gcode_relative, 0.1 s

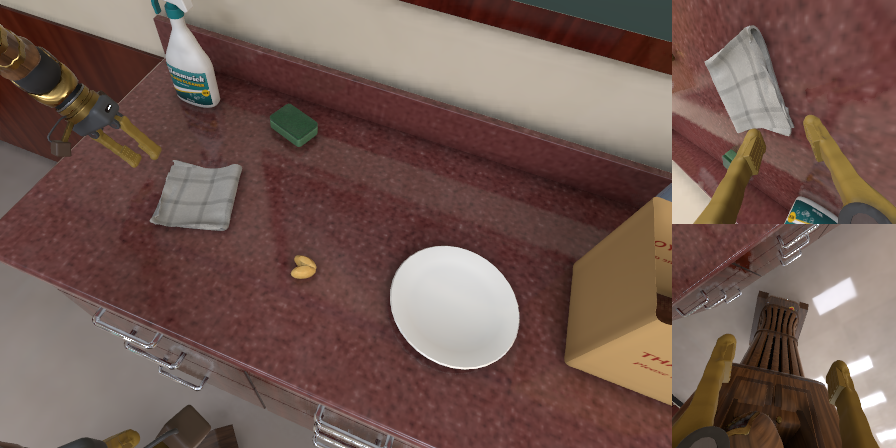R 299 19 1143, 0 -1 -100, 0 -100 1, 100. L 344 614 945, 47 -28 -84, -72 42 -55, 45. Camera 443 -20 1574, 25 47 -85, 92 -39 6

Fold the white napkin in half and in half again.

T2 G91 G1 X-4.7 Y-9.8 Z-1.3 A-1.6 B-3.1 C0.1 S45.1
